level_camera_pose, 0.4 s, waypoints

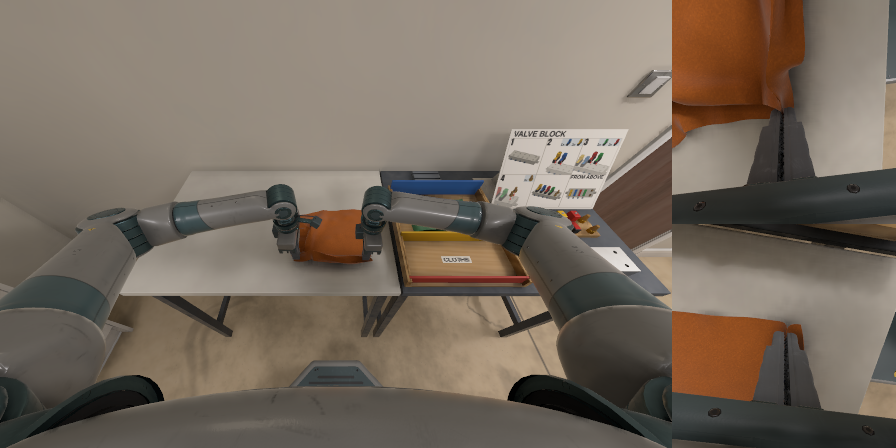R 101 668 382, 0 100 1, 0 1 -100, 2. L -135 665 383, 0 100 0, 0 0 -100, 2. Base. Head 0 52. Camera 685, 0 79 61, 100 0 0
R525667346500600501500501400002 L466666346500600500500500400002 B500500500 E500500

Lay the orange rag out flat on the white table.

R526669345500600500500500400005 L466669345500600500500500400000
